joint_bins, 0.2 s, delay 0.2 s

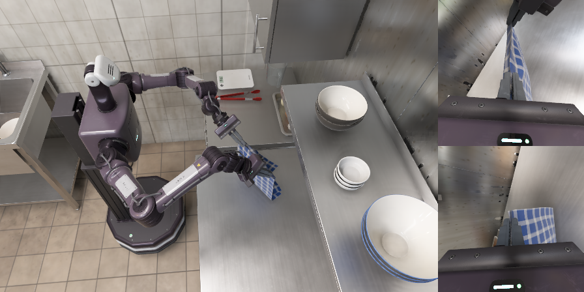R joints 110 58 -93 91 -59 -14 9, 694 -302 1114, 78 5 -62, -57 -34 -75, 2. L joints 82 14 -59 90 -60 -30 -116, 608 -141 1114, 60 -60 -52, -79 -38 -48, 3. Torso joints 665. Camera 463 -913 2172, 3 59 -81, 100 -8 -2

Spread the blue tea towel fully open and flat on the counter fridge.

124 143 127 144 126 125 126 9 119 126 120 140 135 115 135 0 128
